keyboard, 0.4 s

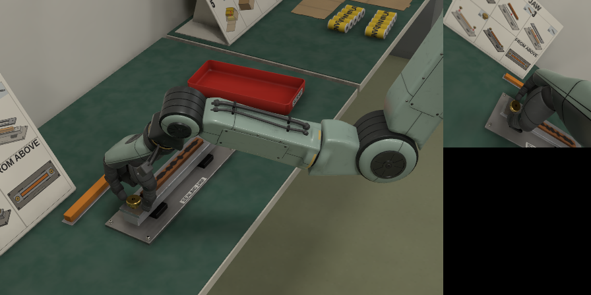R -199 815 910, 0 100 -1, -84 0 54, 23, tips 19 27 148, 20 86 150, 8 52 89, -13 48 80. Camera 1737, -2 61 79, 100 4 0

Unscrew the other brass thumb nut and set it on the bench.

> f1 s1 e25 x1
